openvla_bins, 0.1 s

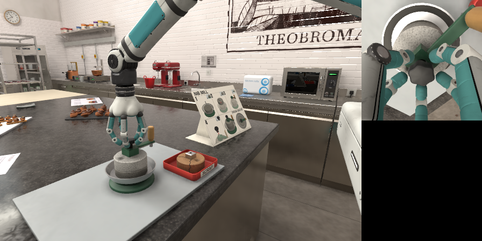R -171 64 692, 1 96 28, 61 21 -76, 44, tips 0 -30 147, 29 -10 147, 18 24 147, -18 24 146, -28 -9 147. Camera 411, -1 -96 -27

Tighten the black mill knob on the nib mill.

128 128 128 128 128 128 71 128 128 128 128 128 128 128 128 128 128 128 128 128 128 128
